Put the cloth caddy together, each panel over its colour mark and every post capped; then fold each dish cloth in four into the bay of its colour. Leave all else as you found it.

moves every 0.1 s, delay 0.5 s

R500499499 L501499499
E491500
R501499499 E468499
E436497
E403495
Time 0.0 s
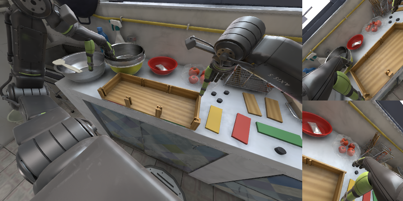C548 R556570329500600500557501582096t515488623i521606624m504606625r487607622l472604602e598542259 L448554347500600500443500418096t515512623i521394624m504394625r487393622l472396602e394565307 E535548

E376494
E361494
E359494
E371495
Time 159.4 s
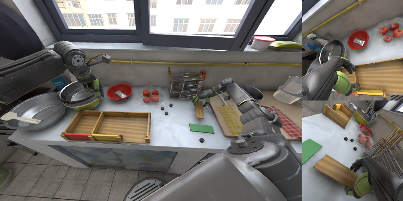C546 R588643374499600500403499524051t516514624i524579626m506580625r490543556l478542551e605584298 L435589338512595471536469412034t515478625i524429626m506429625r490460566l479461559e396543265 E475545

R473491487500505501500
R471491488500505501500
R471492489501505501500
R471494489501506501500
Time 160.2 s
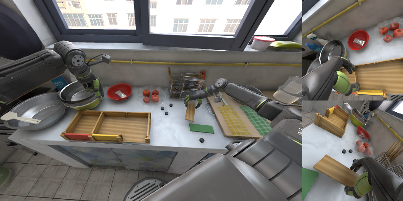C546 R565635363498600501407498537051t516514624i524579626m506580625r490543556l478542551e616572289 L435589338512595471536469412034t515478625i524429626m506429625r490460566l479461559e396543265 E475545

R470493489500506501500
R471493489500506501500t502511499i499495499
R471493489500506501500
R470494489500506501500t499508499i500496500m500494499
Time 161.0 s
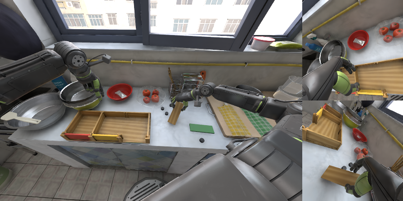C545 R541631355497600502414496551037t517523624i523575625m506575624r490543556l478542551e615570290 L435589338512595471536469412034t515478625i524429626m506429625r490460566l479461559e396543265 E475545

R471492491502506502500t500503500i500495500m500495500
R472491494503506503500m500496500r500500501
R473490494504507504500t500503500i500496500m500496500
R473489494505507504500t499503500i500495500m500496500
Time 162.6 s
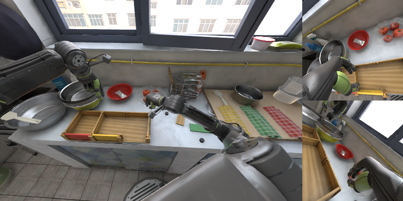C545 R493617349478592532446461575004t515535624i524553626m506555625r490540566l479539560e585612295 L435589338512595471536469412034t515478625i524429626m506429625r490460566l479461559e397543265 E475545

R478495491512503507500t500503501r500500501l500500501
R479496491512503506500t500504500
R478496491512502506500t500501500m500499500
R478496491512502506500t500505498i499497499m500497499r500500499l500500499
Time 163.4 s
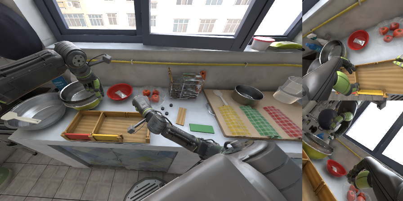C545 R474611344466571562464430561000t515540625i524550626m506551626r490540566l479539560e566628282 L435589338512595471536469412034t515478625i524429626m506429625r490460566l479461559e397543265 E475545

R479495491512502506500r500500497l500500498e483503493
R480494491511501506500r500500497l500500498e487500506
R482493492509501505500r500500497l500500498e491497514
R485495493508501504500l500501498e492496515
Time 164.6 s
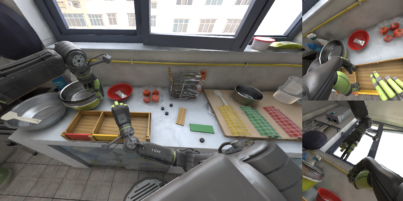C545 R450605336460532586486405529000t515542624i524550625m506550625r490541557l479541552e547633276 L435589338512595471536469412034t515478625i524429626m506429625r490460566l479461559e397543265 E475545

hold
hold
R502499500
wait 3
R503500500499500499500t501507498i498497499m500497498r500500501
R506501502498500499500t500502499i500501500m500502499r500499504l500499501
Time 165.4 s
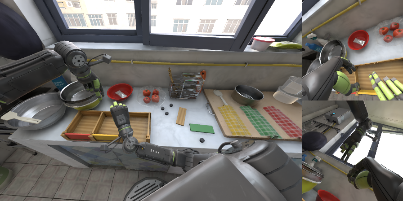C545 R450605336459531586486405528000t515542624i524550625m506550625r490543556l478542551e547633276 L435589338512595471536469412034t515478625i524429626m506429625r490460566l479461559e397543265 E475545

R510502504495499498500t500494500i500508501m500509500r500498508l501498506
R514504506493499496500i501510501m500507500r500499506l501498507
R520504508490499495500t500487501i500512500m500513501
R525505510488499494500t500494501i500505500m500505501r500500502l500500503
R529505511486498493500t500489500i499509499m500510500r500500502l500500502
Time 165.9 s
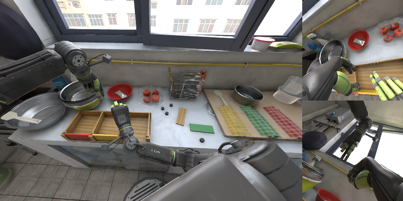C545 R452606337460534585485406530000t515542624i524551625m506551625r490542558l478541552e548633276 L435589338512595471536469412034t515478625i524429626m506429625r490460566l479461559e397543265 E475545

R531504511485498492500t500495500i500504500m500504500e528490519
R530503511485497492500t500491500i500509500m500509500r500499501
R529503510485496491500t500496500i500504500m500504500r500499501
R528503509485496491500t500492500i500507500m500507500
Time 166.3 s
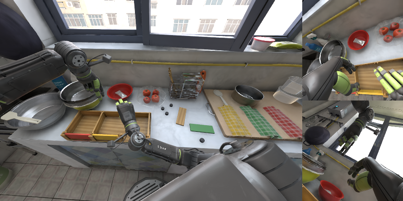C545 R459608340461548579478412542016t515532624i524562626m506563625r490541564l479539558e555632276 L435589338512595471536469412034t515478625i524429626m506429625r490460566l479461559e397543265 E475545

R528503509484497491500t500496500i500504500m500504500
R528503509484497492500t500493500i500507500m500506500
R529504508485496492500t500496500i500504500
R531506507486495491500t500494500i500505500m500506500e532469519
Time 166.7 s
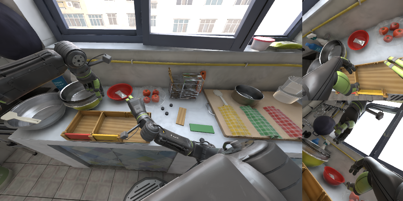C545 R472611345465568565466427559032t515524624i524570626m506571625r490540566l479539560e567627285 L435589338512595471536469412034t515478625i524429626m506429625r490460566l479461559e397543265 E475545

R533507506486494490500i500504500e534466516
R534510505486494490500t500495500i500505500m500505500e535465510
R536511505487493491500t500495500i500504500m500504500
R538512505488492491500i500503500
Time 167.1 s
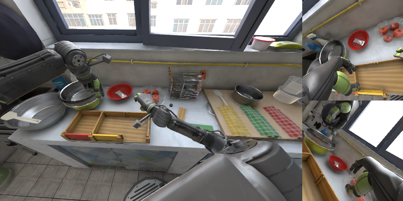C545 R485614348472585545454447571045t515517624i524577626m506577625r490540566l479539560e579617294 L435589338512595471536469412034t515478625i524429626m506429625r490460566l479461559e397543265 E475545

R539513504488491490500t500496500i500504500m500504500
R540515504489490490500
R540514505490490492500t500497500i500503500m500503500
R541514506491489493500
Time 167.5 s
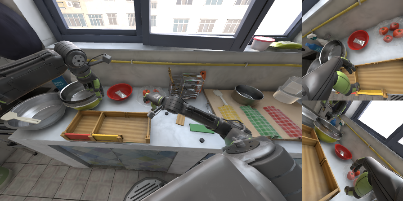C545 R502620351483596523440471574058t515511624i524583626m506583625r490540566l479539560e594602298 L435589338512595471536469412034t515478625i524429626m506429625r490460566l479461559e397543265 E475545

R541513508493488494500
R543514509495487495500
R545515511497487497500
R545514512499486499500
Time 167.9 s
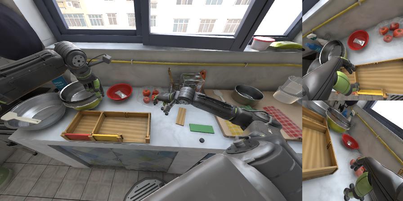C545 R518626352493599508428490569064t515508625i524586626m506586625r490540566l479539560e606585297 L435589338512595471536469412034t515478625i524429626m506429625r490460566l479461559e397543265 E475545

R542513511500486500500
R536514510500488500500
R530516509500490500500
R522517506500492500500
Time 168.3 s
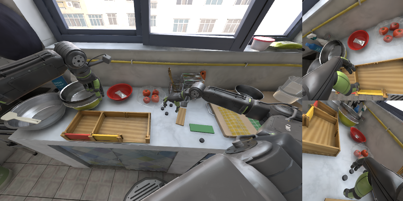C545 R537633357500600500416500554066t515506625i524587626m506587625r490540566l479539560e612574294 L435589338512595471536469412034t515478625i524429626m506429625r490460566l479461559e396543265 E475545

R515517504500494499500
R507514501
R502511499
R500507498501499500500
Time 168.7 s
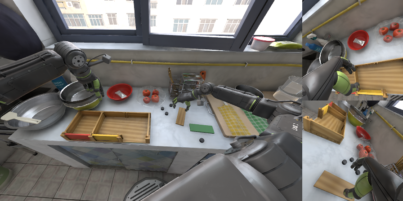C545 R553639362500600499408500539066t515506625i524587626m506587625r490540566l479539560e613573293 L435589338512595471536469412034t515478625i524429626m506429625r490460566l479461559e396543265 E475545

R500503498
R500500499
hold
hold
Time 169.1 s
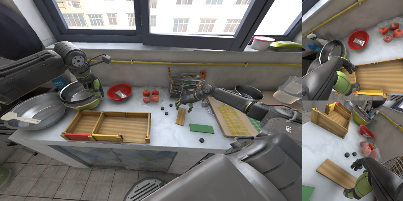C546 R557646364500600499406500534066t515506625i524587626m506587625r490540566l479539560e612578293 L435589338512595471536469412034t515478625i524429626m506429625r490460566l479461559e396543265 E475545

hold
hold
hold
R498498498
hold
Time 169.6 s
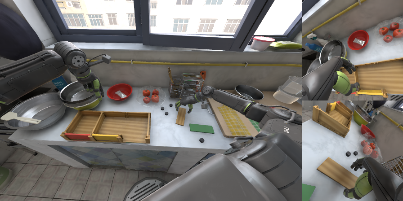C546 R557647364500600500406500533066t515506625i524587626m506587625r490540566l479539560e611579293 L435589338512595471536469412034t515478625i524429626m506429625r490460566l479461559e396543265 E475545

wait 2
R500501498
R500503498
R500506498501501500500
R499508498t500501500
R499508498501500500500t501505500i500498500m500497500r500500499l500500499
R499508498501500500500t500503500i500497500r500500501l501500500
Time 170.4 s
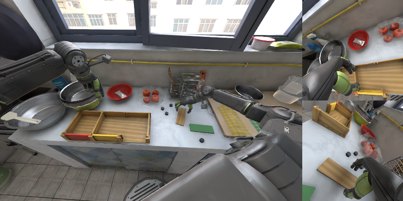C546 R557647363500600500406500533066t515506625i524587626m506587625r490540566l479539560e611579293 L435589338512595471536469412034t515478625i524429626m506429625r490460566l479461559e396543265 E475545

R499505498t500503500i500499500r500501500l500500499
R499502498i500497500m500498500r500500501l500500501
R499501498t500503500i500499500r500500499l499500500
Rt500501500i500498500r499500500l500500501
